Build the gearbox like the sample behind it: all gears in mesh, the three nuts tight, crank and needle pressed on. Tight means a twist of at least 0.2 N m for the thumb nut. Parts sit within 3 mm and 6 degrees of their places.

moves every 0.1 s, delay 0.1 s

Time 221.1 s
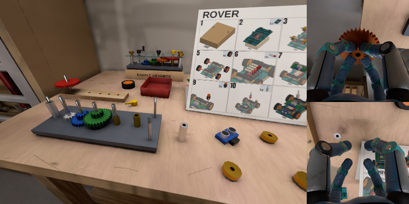C531 R631520285500600500439500579032t500478623i523500623m500523623r478500623e640435220 L397511303500600500574500567014t500514621i514500622m500486622r485500622e359467242 E495531

R516513497
R511516498
R508515498
R507512499
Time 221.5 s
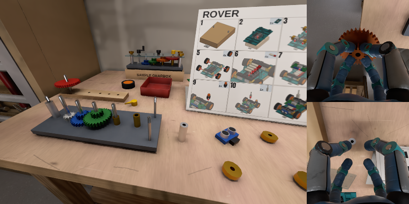C531 R639526284500600500441500581032t500478623i523500623m500523623r478500623e640436221 L397511303500600500574500567014t500514621i514500622m500486622r485500622e359467242 E495531

R504508499
R502504499
hold
R500499499
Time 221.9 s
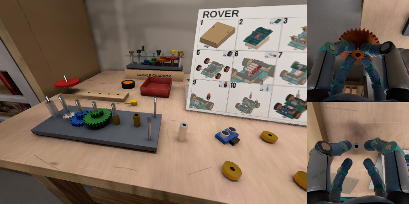C531 R641531284500600500441500581032t500478623i523500623m500523623r478500623e641438223 L397511303500600500574500567014t500514621i514500622m500486622r485500622e359467242 E495531

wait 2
R500499499
R499500499
R500503500
R500505500
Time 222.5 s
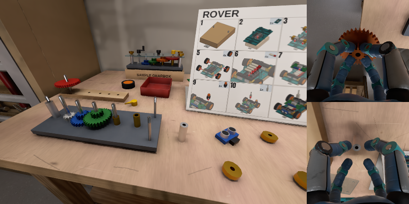C531 R641532283500600500441500581032t500478623i523500623m500523623r478500623e641438223 L397511303500600500574500567014t500514621i514500622m500486622r485500622e359467242 E495531

R500507499
R500509498
R500509498
R500508499
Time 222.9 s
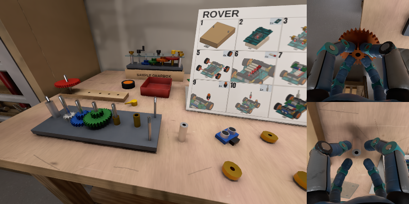C531 R641536283500600500441500581032t500478623i523500623m500523623r478500623e642439225 L397511303500600500574500567014t500514621i514500622m500486622r485500622e359467242 E495531

R500507500
R500506500
R500504500
hold
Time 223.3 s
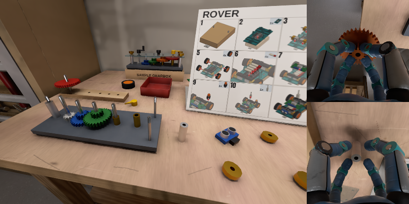C531 R641539283500600500441500581032t500478623i523500623m500523623r478500623e643441226 L397511303500600500574500567014t500514621i514500622m500486622r485500622e359467242 E495531

R501499499
hold
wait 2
Rt500505500i495500500m500495500r505500500
hold
